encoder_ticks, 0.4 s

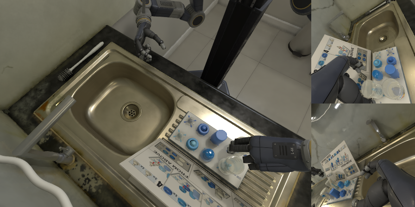R joints 25 -4 2 115 75 -79 17, 419 -122 311, 9 97 -21, 100 -9 0, 60, tips 15 9 124, 24 84 125, 6 84 125, -9 40 66, -21 40 59. L joints 61 84 -70 70 106 -83 -53, 537 331 349, 0 0 -100, -50 87 0, 76, tips 15 -1 124, 23 -92 126, 6 -92 126, -10 -40 66, -22 -39 59. Torso joints 629. Base. Camera 748 197 835, -28 -30 -91, -66 75 -4
2335,2005,2074,3362,2905,1144,2241,60,15,9,124,24,84,125,6,84,125,-9,40,66,-21,40,59,2747,3001,1249,2839,3258,1100,1450,76,15,-1,124,23,-92,126,6,-92,126,-10,-40,66,-22,-39,59,629,0,0,2048

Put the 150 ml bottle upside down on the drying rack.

2335,2006,2074,3363,2905,1143,2243,60,15,10,124,24,84,125,6,84,125,-10,41,65,-21,40,59,2864,2994,1261,3011,3279,1085,1519,77,14,0,124,23,-92,126,6,-92,125,-10,-40,66,-21,-39,59,628,0,0,2048
